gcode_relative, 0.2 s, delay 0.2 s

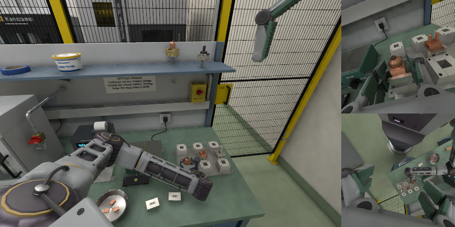R 353 28 710, 0 0 -100, 0 100 0, 112. L 590 322 95, 62 65 -44, 72 -70 -2, 52. Camera 99 57 753, 67 52 -52, 61 -79 0

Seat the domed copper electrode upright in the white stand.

T1 G91 G1 X-0.5 Y-0.1 Z0.1
T2 G91 G1 X-0.7 Y0.8 Z-0.5 A-0.2 B0.1 C0.0 S77.9
